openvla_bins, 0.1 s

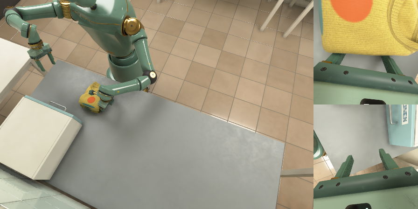R -650 -232 1068, 3 70 71, -39 66 -64, 69. L -317 -5 1142, -21 29 94, 46 -82 35, 90. Base. Camera 1060, -2 -39 -92

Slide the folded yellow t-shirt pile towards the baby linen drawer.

128 128 128 128 128 128 161 123 126 129 128 128 128 209 128 128 128
